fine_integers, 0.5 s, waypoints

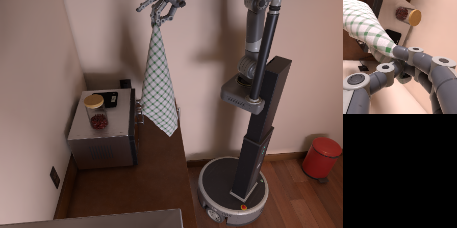R 384 458 1717, 38 47 -79, 30 75 59, 0, tips 0 -8 174, 30 -3 172, 0 14 179, -30 94 176. Camera -479 1373 2166, 50 -58 -64, -77 -64 -1
38403,45808,171736,5899,26662,8251,0,0,-793,17424,3034,-272,17246,0,1407,17891,-3034,9444,17647

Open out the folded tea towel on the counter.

38739,45705,172365,5902,26647,8277,0,0,580,16694,3034,-253,17238,0,-474,17130,-3034,9435,17654
